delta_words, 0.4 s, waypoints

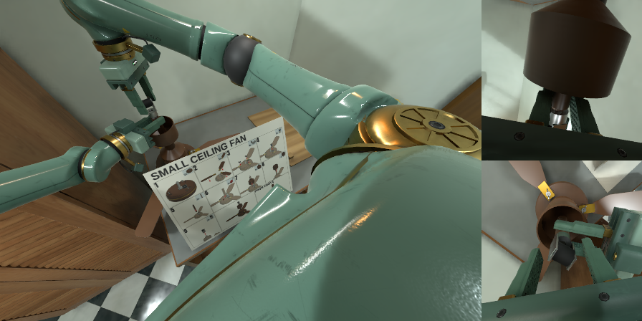R -264 273 393, 0 100 0, -3 0 -100, 52. L -262 332 394, 40 14 91, -91 0 41, 22. Base. Head -46 54. Camera 1393, 0 81 58, 100 0 0

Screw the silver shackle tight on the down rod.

R right 0 ccw 20 close 23 L down 6 tipnear 1 close 22 B500500500
